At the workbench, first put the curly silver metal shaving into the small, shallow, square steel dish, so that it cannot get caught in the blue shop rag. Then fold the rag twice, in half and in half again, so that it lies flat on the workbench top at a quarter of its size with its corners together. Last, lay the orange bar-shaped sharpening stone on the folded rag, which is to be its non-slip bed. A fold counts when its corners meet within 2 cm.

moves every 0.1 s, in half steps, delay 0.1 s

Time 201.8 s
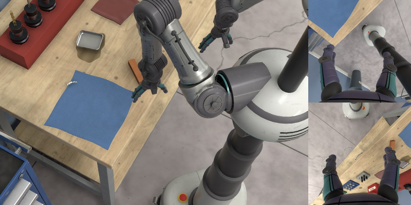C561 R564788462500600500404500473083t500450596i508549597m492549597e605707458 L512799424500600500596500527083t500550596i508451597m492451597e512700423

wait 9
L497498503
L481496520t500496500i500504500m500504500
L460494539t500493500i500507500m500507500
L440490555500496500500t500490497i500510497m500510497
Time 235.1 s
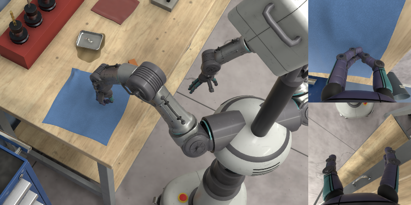C561 R564854462500600500404500472083t500450596i508549597m492549597e605773458 L478846438500600500596500471000t500501594i508499596m492500597e508764414

L514532482t500499499
L505522493
L501512498
L500506500
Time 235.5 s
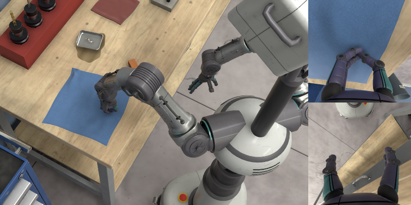C561 R564854462500600500404500472083t500450596i508549597m492549597e605773458 L480852436500600500596500471000t500501594i508499596m492500597e507765415

L505502498t500497499i500505499m500504498
L511500494t500491496i500510497m500509496
L518500488500502500500t500486492i500514494m500513493
L524500484500504500500
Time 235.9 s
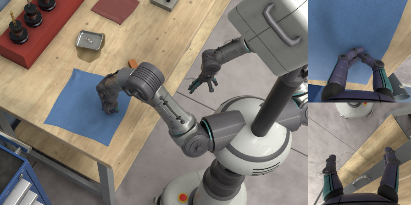C561 R564854462500600500404500472083t500450596i508549597m492549597e605773458 L482852435500600500595500470000t500500594i508503596m492502596e508764414

L527498483500504500500t500487492
L525498482500504500500m500508495
L521500485
L518500488500502500500i500508495
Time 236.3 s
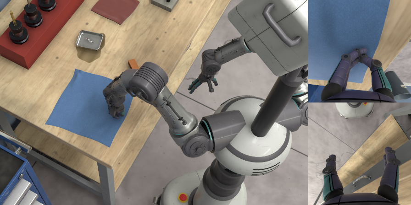C561 R564854462500600500404500472083t500450596i508549597m492549597e605773458 L487852431500600500595500468000t500494592i508507594m492506594e510762413

L512498492500502500500t500508504i500491503m500493503
L506494496
L501484498
L500476500m500495502
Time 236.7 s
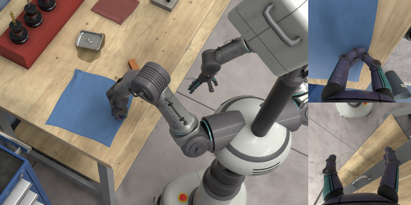C561 R564854462500600500404500472083t500450596i508549597m492549597e605773458 L489850430500600500594500467000t500497593i508503595m492503595e512760412

L500484500
hold
hold
hold
hold
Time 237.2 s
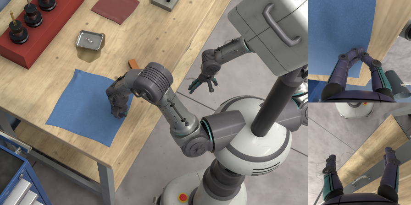C561 R564854462500600500404500472083t500450596i508549597m492549597e605773458 L489848430500600500594500467000t500496593i508503595m492503595e513759411

hold
Li500495502
Lt500507503
hold
hold
Lm500495502
hold
hold
hold
Li500494503
hold
hold
hold
hold
Lm500494503
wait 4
Lt500507503
Lt500507502
hold
L497504501i500493503
L492516503i500493503
L490522504
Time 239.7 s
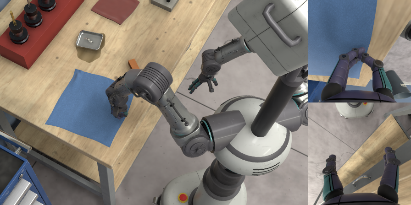C561 R564854462500600500404500472083t500450596i508549597m492549597e605773458 L488850430500600500594500467000t500498592i508504595m492504595e511760412

L492518503
L498510499
L503504497t500499500i500500501m500500501
L509502493500502500500t500494497i500505498m500505498
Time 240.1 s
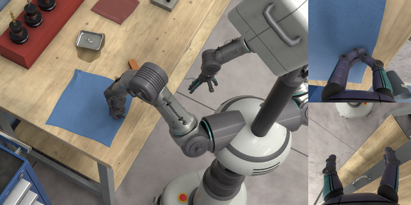C561 R564854462500600500404500472083t500450596i508549597m492549597e605773458 L487852431500600500594500467000t500497592i508505594m492504594e510762413

L515502489t500489494i500509496m500508496
L520502484500504500500i500508496
L522500483t500491495m500507496
L520500484500504500500
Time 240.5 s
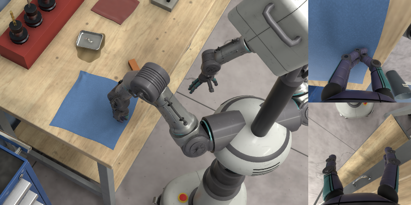C561 R564854462500600500404500472083t500450596i508549597m492549597e605773458 L491853428500600500593500464000t500494591i508508594m492507594e511760412

L516500487t500492496
L510500491500502500500
L506502496t500492495
L503496499i500507496m500507496
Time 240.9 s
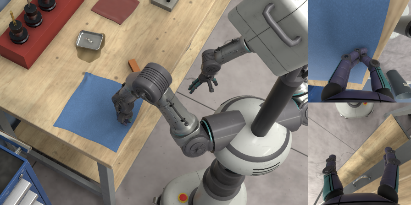C561 R564854462500600500404500472083t500450596i508549597m492549597e605773458 L493853426500600500593500463000t500493592i508508594m492507594e512759411

L501480498
L500474500t500493496i500506496m500506497
L500484500t500492495i500507495m500507495
hold
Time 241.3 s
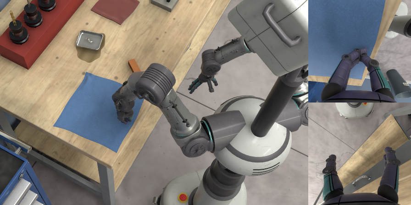C561 R564854462500600500404500472083t500450596i508549597m492549597e605773458 L494849426500600500593500463000t500493592i508508594m492506594e514757409

Lt500509504i500491503m500492503
Li500491503m500492503
hold
hold
